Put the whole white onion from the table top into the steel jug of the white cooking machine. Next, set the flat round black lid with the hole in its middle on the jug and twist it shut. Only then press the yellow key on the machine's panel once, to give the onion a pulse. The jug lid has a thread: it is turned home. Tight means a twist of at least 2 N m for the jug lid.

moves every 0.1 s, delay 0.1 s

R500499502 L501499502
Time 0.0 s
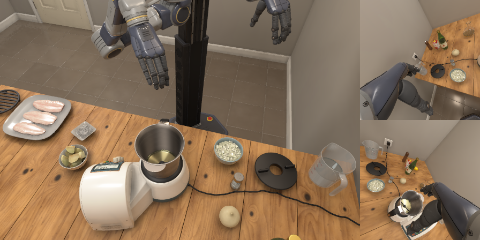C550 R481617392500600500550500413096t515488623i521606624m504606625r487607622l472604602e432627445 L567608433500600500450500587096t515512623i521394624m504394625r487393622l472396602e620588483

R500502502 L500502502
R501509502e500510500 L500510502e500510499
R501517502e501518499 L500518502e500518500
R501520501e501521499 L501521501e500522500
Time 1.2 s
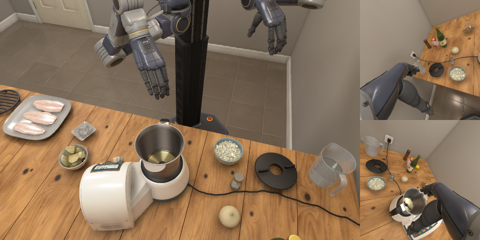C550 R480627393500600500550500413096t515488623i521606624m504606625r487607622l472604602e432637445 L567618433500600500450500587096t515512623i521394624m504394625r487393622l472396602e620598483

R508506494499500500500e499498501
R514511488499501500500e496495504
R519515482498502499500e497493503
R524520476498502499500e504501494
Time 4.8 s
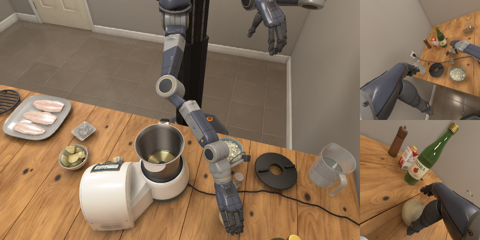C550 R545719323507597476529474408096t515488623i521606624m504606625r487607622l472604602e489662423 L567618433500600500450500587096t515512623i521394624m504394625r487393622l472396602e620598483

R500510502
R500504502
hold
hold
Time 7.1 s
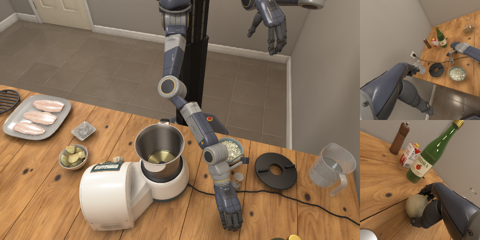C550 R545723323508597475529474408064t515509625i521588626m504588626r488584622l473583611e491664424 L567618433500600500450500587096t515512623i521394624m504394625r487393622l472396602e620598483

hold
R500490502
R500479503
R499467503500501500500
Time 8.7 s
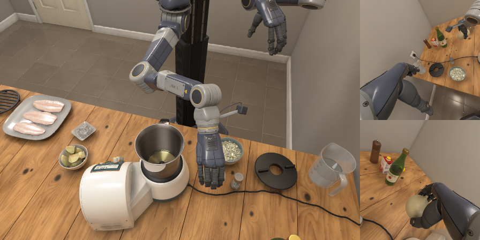C550 R523666338503599487509487401063t515508625i521586626m503586625r488582622l472584609e467647422 L567618433500600500450500587096t515512623i521394624m504394625r487393622l472396602e620598483

R464472526505506500500
R463476527504506500500
R461478527504505501500e476493512
R460482528504504501500e475493514
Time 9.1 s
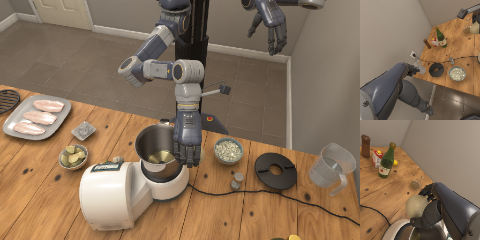C550 R507655349501600493500493400063t515508625i521585626m503586625r488582622l472584609e456644426 L567618433500600500450500587096t515512623i521394624m504394625r487393622l472396602e620598483

R460486528504504500500e476497516
R463492527504504500500e478500517
R468497523503503500500e481503517
R476503517502502500500
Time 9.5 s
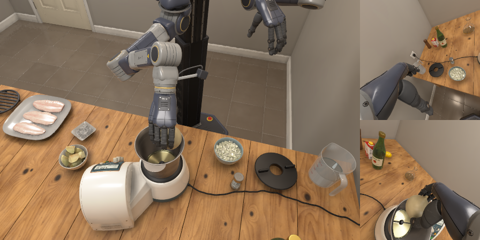C550 R490651360500600498494498400063t515508625i521585626m503586625r488582622l472584609e445643433 L567618433500600500450500587096t515512623i521394624m504394625r487393622l472396602e620598483

R484507512502502501500
R493506507
R499501503500500500500
Rt500521497m502491499
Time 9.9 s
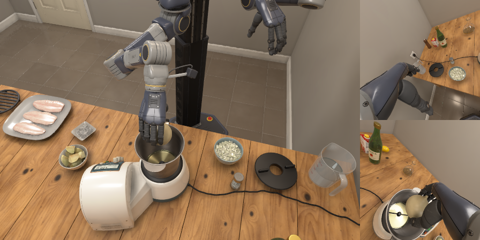C550 R484653364500600500492500400063t515508625i521585626m503586625r488582622l472584609e441646438 L567618433500600500450500587096t515512623i521394624m504394625r487393622l472396602e620598483

hold
R500500502
R500511502
R500524503
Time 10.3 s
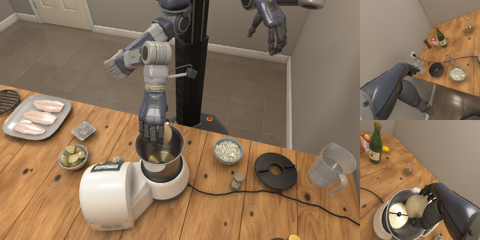C550 R484654364500600500492500400063t515508624i521585626m504587625r488582622l472584609e441646438 L567618433500600500450500587096t515512623i521394624m504394625r487393622l472396602e620598483

R500532503
R500535502e499521512
R500536502e500519512
R501535502e502521512
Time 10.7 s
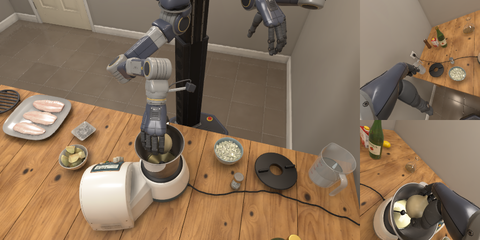C550 R483669365500600500492500400063t515508624i521585626m504587625r488582622l472584609e440655443 L567618433500600500450500587096t515512623i521394624m504394625r487393622l472396602e620598483

R501532502e503519510
R500527502e503515509
R500522502e503512507
R500519502e503510506
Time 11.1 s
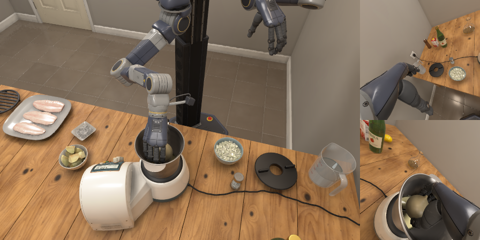C550 R483683365500600500492500400063t515508624i521585626m504587625r488582622l472584609e441663448 L567618433500600500450500587096t515512623i521394624m504394625r487393622l472396602e620598483

R500515502e503508504
R500512502e502506503
R500507501t502521498
hold
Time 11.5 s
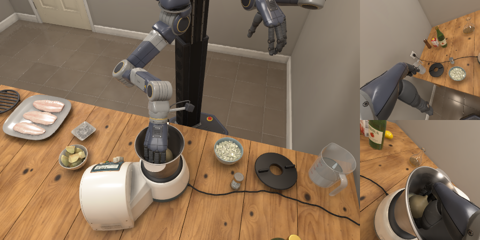C550 R483690365500600500492500400063t515508624i521585626m504587625r488582622l472584609e442667451 L567618433500600500450500587096t515512623i521394624m504394625r487393622l472396602e620598483

R501498502
hold
Rt501516499i499490499m500493499
Rt500505500i500497500m500498500
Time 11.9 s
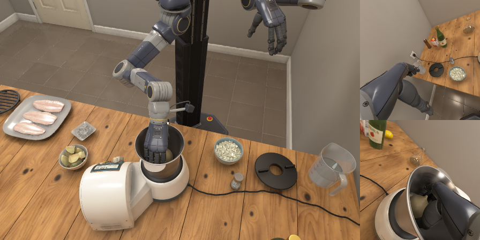C550 R483690365500600500492500400063t515508624i521585626m504586625r488582622l472584609e442667451 L567618433500600500450500587096t515512623i521394624m504394625r487393622l472396602e620598483

Rt500499500i500501500m500501500r500501500l500501500
Rt500498500i500502500m500502500r500503500l500503500
Rt500497500i500504500m500504500r500504500
Rt500496500i500504500m500505500r500505500l500504500
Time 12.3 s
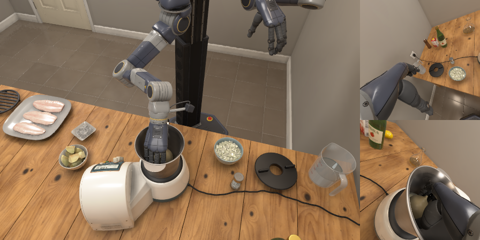C550 R483690365500600500492500400067t515505624i522587625m504588625r488584622l472586609e442667451 L567618433500600500450500587096t515512623i521394624m504394625r487393622l472396602e620598483

Rt500496500i500504500m500503500r500507500l501505499
Rr500506500
R500498501
R500490501i499500500
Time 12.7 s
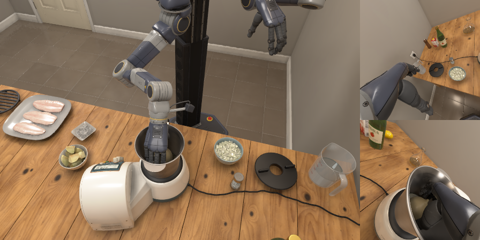C550 R483690365500600500492500400075t515501624i522592626m504592625r487592622l473591608e442667451 L567618433500600500450500587096t515512623i521394624m504394625r487393622l472396602e620598483

R501480502t500501500
R501472502
R501466502
R500459501e497475484
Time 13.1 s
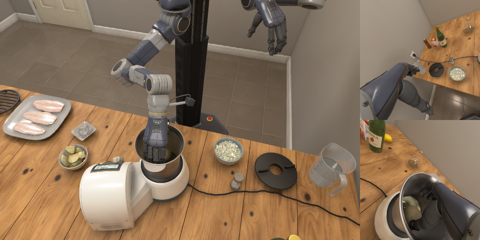C550 R483681365500600500492500400075t515502624i521591625m504592625r487592622l473592608e441664448 L567618433500600500450500587096t515512623i521394624m504394625r487393622l472396602e620598483

R501454501e497470483
R506453503500499500500e501470481
R514457504500497500500e505473481
R531474506500495500500e511483481
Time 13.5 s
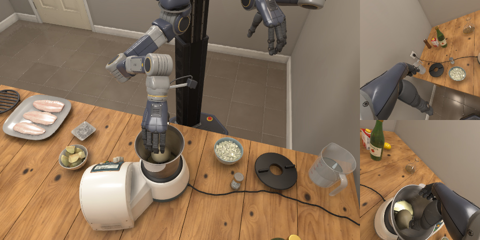C550 R485662365500600500493500400075t515502624i521591625m504592625r487592622l473592608e440652442 L567618433500600500450500587096t515512623i521394624m504394625r487393622l472396602e620598483

R546493508500493500500e517493481
R552506509500491500500
R552511509500489500500
R551514509500488500500
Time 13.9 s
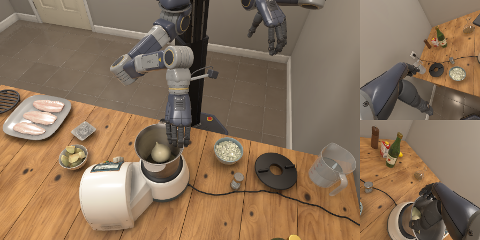C550 R505659368500600500505500400075t515502624i521591625m504592625r487592622l473592608e447648434 L567618433500600500450500587096t515512623i521394624m504394625r487393622l472396602e620598483

R550516509500489500500e521505487
R550517509500488500500e521504488
R550518509500487500500e523506489
R549520509500487500500e523509491
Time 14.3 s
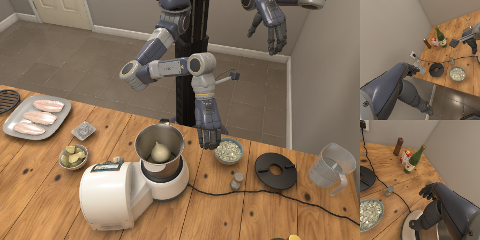C550 R527667371500600500524500403075t515502624i521591625m504592625r487592622l473592608e456651428 L567618433500600500450500587096t515512623i521394624m504394625r487393622l472396602e620598483

R548521509500487499500e524509492
R548522509500487499500e525509493
R547522508499487500500e526507493
R547524509499487500500e526507494
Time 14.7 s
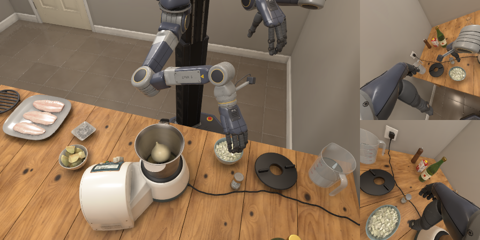C550 R546675374500600501540501408075t515502624i521591625m504592625r487592622l473592608e467654424 L567618433500600500450500587096t515512623i521394624m504394625r487393622l472396602e620598483

R546525509500488499500e527507495
R545526508500488499500
R544528508499488500500
R543530508499489500500
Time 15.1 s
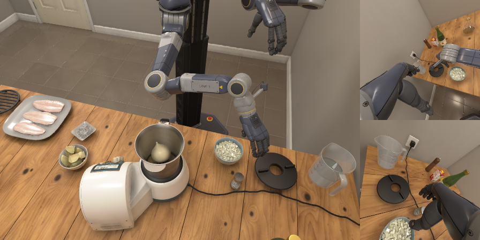C550 R566687377500600501557501418075t515502624i521591625m504592625r487592622l473592608e479657422 L567618433500600500450500587096t515512623i521394624m504394625r487393622l472396602e620598483

R540532507500490499500
R533532506500492499500e524507502
R526531505499494499500e519506503
R517527504499495499500
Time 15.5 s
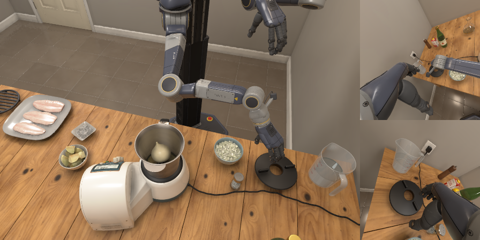C550 R583701380499600501569501428075t515502624i521591625m504592625r487592622l473592608e491661423 L567618433500600500450500587096t515512623i521394624m504394625r487393622l472396602e620598483

R508521503500497500500
R503511501500498500500
R501503501
R500499501499500499500
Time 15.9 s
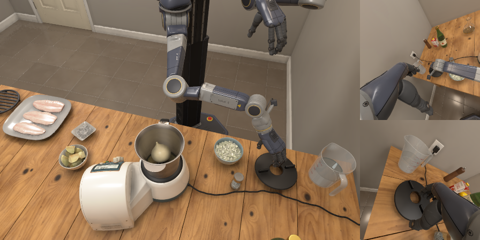C550 R588711381499600500573501432075t515502624i521591625m504592625r487592622l473592608e495663424 L567618433500600500450500587096t515512623i521394624m504394625r487393622l472396602e620598483

R499499501
hold
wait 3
R500500501
hold
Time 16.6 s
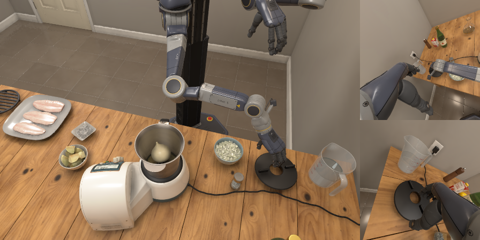C550 R588711381500600500573500432075t515502624i521591625m504592625r487592622l473592608e494664424 L567618433500600500450500587096t515512623i521394624m504394625r487393622l472396602e620598483

hold
R500499501
hold
Ri500501500
Rt500497500i501505500m500502500r500493499l500498501
Rt500492500i502507500m501507500r500474492l502482503
Rt500488499i502508500m502512500r501454471l505456491
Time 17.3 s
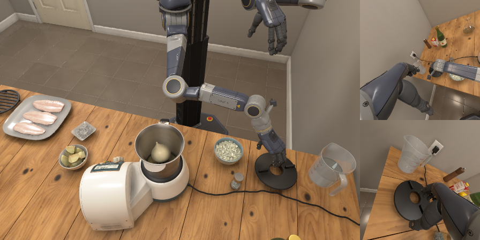C550 R588711381500600500573500432077t515501624i521593626m504592625r487590622l473591608e494664424 L567618433500600500450500587096t515512623i521394624m504394625r487393622l472396602e620598483

Rt500490499i502509499m502512500r503458451l506450464
Rt500494499r501478457l503471453
Ri501503499r501496479l500493465
Rr501500496l499502486
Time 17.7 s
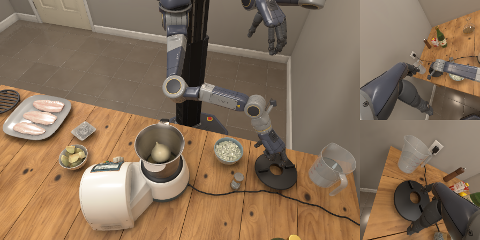C550 R588711381500600500573500432096t515488623i524605624m506606625r490540571l479537569e494664424 L567618433500600500450500587096t515512623i521394624m504394625r487393622l472396602e620598483

Rr500500498l500501495
R499505501t500508501i500493500m500491500r500500496l501500498
R499516501t500512501i500491500m500488500
R500523501t500508501i500494500m500489500
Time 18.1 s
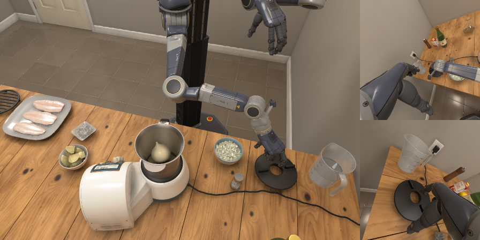C550 R588713381500600500573500432092t515493624i524598626m506601625r490540567l478539560e494664424 L567618433500600500450500587096t515512623i521394624m504394625r487393622l472396602e620598483

R500523501t500505500i500497500
R500520501t500506501i500498500l500500499
R499517501t500502500i500499500
R499514501e503502501
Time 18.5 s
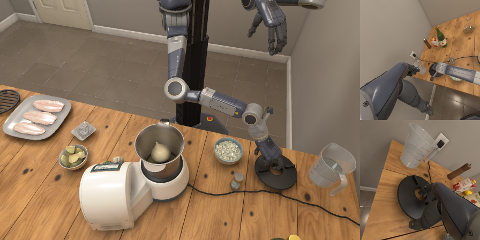C550 R588723381500600500573500432076t515502625i524593626m506593625r490540566l479539559e495668427 L567618433500600500450500587096t515512623i521394624m504394625r487393622l472396602e620598483

R500512501500500500500
R500508501
hold
hold
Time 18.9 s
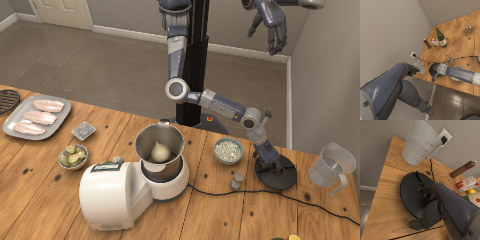C550 R588728381500600500573500432078t515501624i524593626m506593625r490540566l478539559e496669428 L567618433500600500450500587096t515512623i521394624m504394625r487393622l472396602e620598483

hold
Rt500508500i500493500m500492500
Rt500512500i500489500m500488500
Rt500511500i500490500m500488500
Rt500509500i500491500m500495500
Rt500497500i500496500m501500500
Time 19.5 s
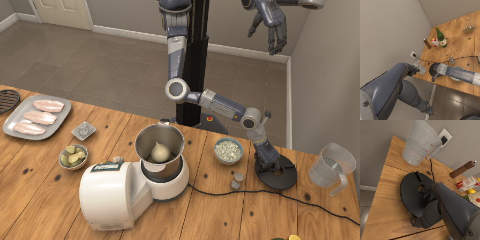C550 R588728381500600500573500432060t515509625i524585626m506584625r490540566l478539559e496669428 L567618433500600500450500587096t515512623i521394624m504394625r487393622l472396602e620598483

Rt500505500i500498500m500497500
Rt501520498i499492499m500490498r500501498l500501498
Rt502534493i499486498m499484496r500500497l501500497
Rt503535491i499483497m499483495r500500497l501501497
Rt503536491i499480497m499481495r500500497l501501498
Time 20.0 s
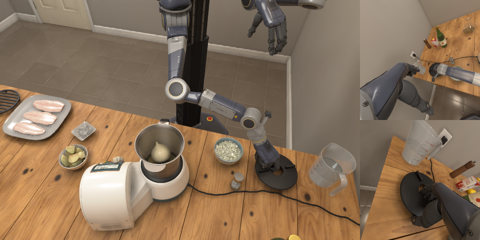C550 R588728381500600500573500432053t515513625i523581626m506580625r490540565l478539558e496669428 L567618433500600500450500587096t515512623i521394624m504394625r487393622l472396602e620598483

Rt502532492i499481497m500482496r500500497l501501498
Rt502528494i499483498m500484497r500500497l500500498
Rt501524495i499487498m500487497r500500497l500500498
Rt501520497i500489499m499490498r500501497l500500498
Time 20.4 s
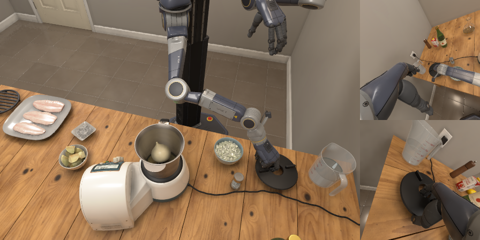C550 R588728381500600500573500432050t515514624i523580625m507578625r490540560l479540554e496669428 L567618433500600500450500587096t515512623i521394624m504394625r487393622l472396602e620598483

Rt501517498i500491499m499492498l500501498
R500498501t501515498i500492499m499493498r500501498l500501498
Rt501514499m499494499r500501498
Rt501516498m500493498l500501499
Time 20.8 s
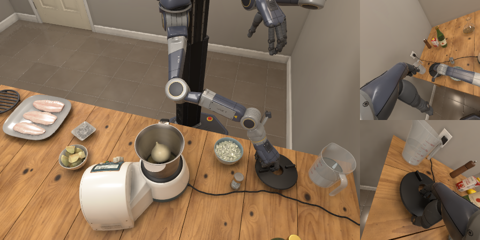C550 R588728381500600500573500432051t515513624i524580625m507578625r490541557l478541552e496669428 L567618433500600500450500587096t515512623i521394624m504394625r487393622l472396602e620598483

Rt502520497i499490499m500491498r499501499
Rt502523496i499489499m499489498r499502499
R500497501t502524496i499488499
R500489501r500501500
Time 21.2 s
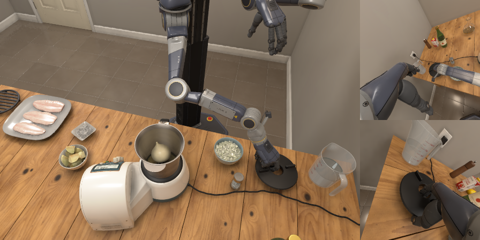C550 R588728381500600500573500432051t515513624i523580625m507578625r490542556l478542551e496669428 L567618433500600500450500587096t515512623i521394624m504394625r487393622l472396602e620598483

R500478501t502522497
R498469501500501500500t502521497i500489499
R496462502500502500500m500490498e494486491
R491455501500503500500t501520497m500491498
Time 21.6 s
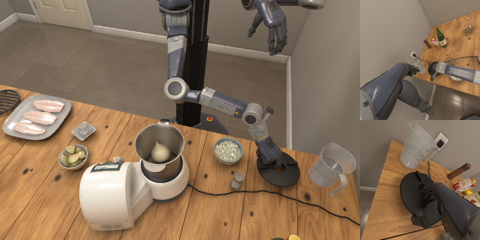C550 R588720380500600500573500431051t515513624i523580625m506578625r490543556l478542551e495667426 L567618433500600500450500587096t515512623i521394624m504394625r487393622l472396602e620598483

R485451501500503500500t501519497i500490499
R478450501500503500500
R472452500500504500500t501518498m499492498e479484493
R466455500500504500500e475484495
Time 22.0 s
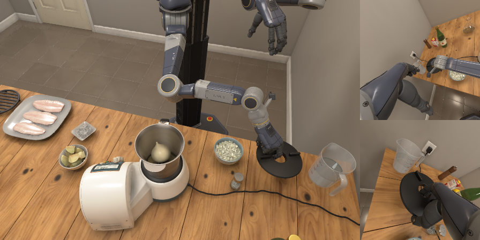C550 R583702380500600500570500429051t515513624i524580625m507578625r490543556l478542551e489661423 L567618433500600500450500587096t515512623i521394624m504394625r487393622l472396602e620598483

R462458500500504500500e474487498
R459462500500505500500e472489501
R456466500500505500500e471490503
R454469500500504500500e470491505
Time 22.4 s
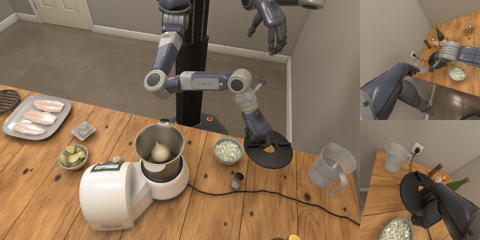C550 R565681380500600500564500423051t515513624i524580625m506578625r490543556l478542551e477655422 L567618433500600500450500587096t515512623i521394624m504394625r487393622l472396602e620598483

R453471499500505500500e470492507
R451473499500505501500
R450476500501505501500
R449479500501505500500
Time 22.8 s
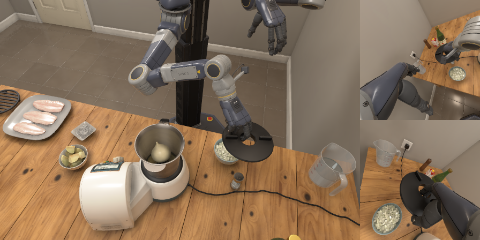C550 R545669379500600499559500419050t515513624i524580625m506578625r490543556l478542551e463652425 L567618433500600500450500587096t515512623i521394624m504394625r487393622l472396602e620598483

R448480499500505500500e470496516
R448482499500504500500e470495518
R448483500500504500500
R447486500500504500500
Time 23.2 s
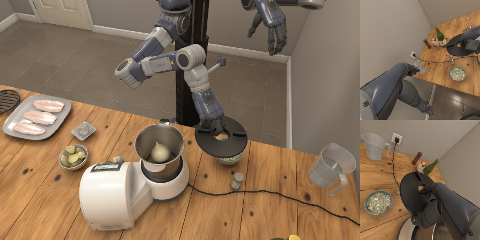C550 R522660378500600500553500415050t515514624i524580625m506578625r490543556l478542551e449650432 L567618433500600500450500587096t515512623i521394624m504394625r487393622l472396602e620598483

R447488500500504500500
R447490500500504500500e479500522
R447493500500504501500t502517498i499491499e480499522
R451496500500504501500e483501521
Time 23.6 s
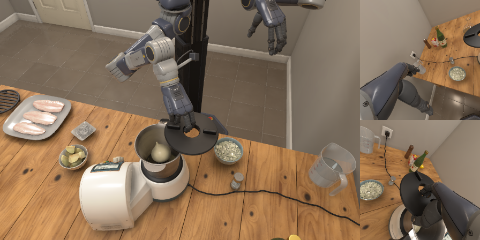C550 R498656377500600500547500412050t515514624i524580625m506577625r490543556l478542551e439651442 L567618433500600500450500587096t515512623i521394624m504394625r487393622l472396602e620598483

R457499500500503500500e488504518
R468504500e492506515
R479507501499501500500
R490505501
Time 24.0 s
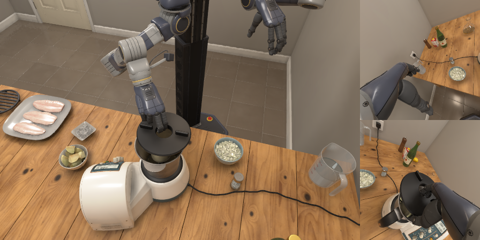C550 R479656376500600501544501410050t516514624i523580625m506577625r490543556l478542551e433652450 L567618433500600500450500587096t515512623i521394624m504394625r487393622l472396602e620598483

R497501502
hold
hold
hold
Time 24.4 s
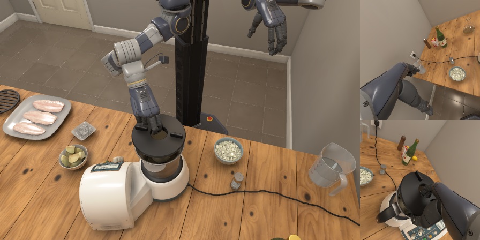C550 R476658376500600500543500410050t516514624i523580625m506577625r490543556l478542551e433654452 L567618433500600500450500587096t515512623i521394624m504394625r487393622l472396602e620598483

hold
R500506502500500499500
R500514502500500497500
R500515502500500497500
R500512502
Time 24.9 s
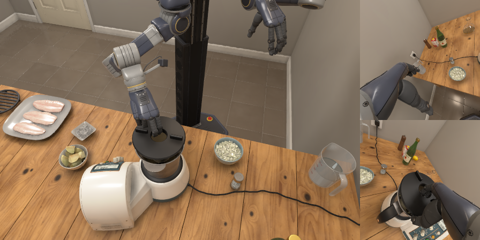C550 R476662377503600501543499410050t516514624i523580625m506577625r490543556l478542551e433656453 L567618433500600500450500587096t515512623i521394624m504394625r487393622l472396602e620598483

R500510502
R501508502
R501508502t500517498
R500507501499501499500
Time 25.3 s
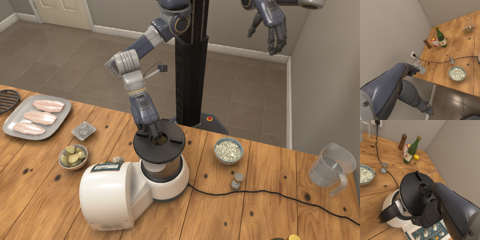C550 R476667377503600501543499410050t516514624i523580625m506577625r490543556l478542551e434660455 L567618433500600500450500587096t515512623i521394624m504394625r487393622l472396602e620598483

R502504502499504499500
R504501503500506500500
R504499504500508500500e499498500
R505499504500508500500
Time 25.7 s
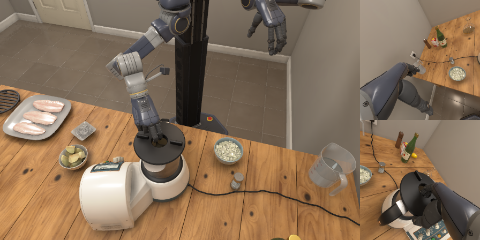C550 R476669377504600500537499407049t513514624i523580625m506577625r490543556l478542551e435663457 L567618433500600500450500587096t515512623i521394624m504394625r487393622l472396602e620598483

R505499503499508500500t504516498
R505499503499507500500t505515498i500492499m500493498
hold
R502499502500501500500
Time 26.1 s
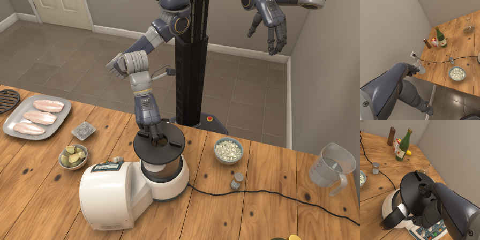C550 R478669377504600499527498404049t514514624i523580625m506577625r490543556l478542551e435663457 L567618433500600500450500587096t515512623i521394624m504394625r487393622l472396602e620598483

hold
Rt504517498i500491499m499493499
Rt503513499i500494500m499495499 L500500501t500496501i500504501m500504500r500504500l500503502
Rt501504500i500498500m500498500 L495505498499501502500t500489501i500512501m500512500r500512500l500509505
